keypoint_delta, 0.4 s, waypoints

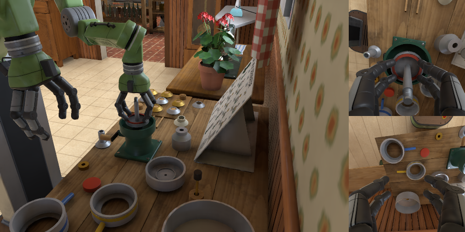R -253 302 514, 16 98 -6, 37 0 93, 72, tips 18 -44 147, 18 44 147, -18 44 147, -18 -44 147. L -120 441 803, 0 100 2, 99 0 -16, 43, tips 19 29 146, 18 -31 147, -18 -30 146, -18 31 147. Base. Camera 574, 0 48 88, 100 -1 0

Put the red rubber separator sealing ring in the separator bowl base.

R500500500498500496501500505t500500500i500500500m500500500r500500500 L500500500504500500495500501t500506500i500497499m500497500r500504500 B500500500
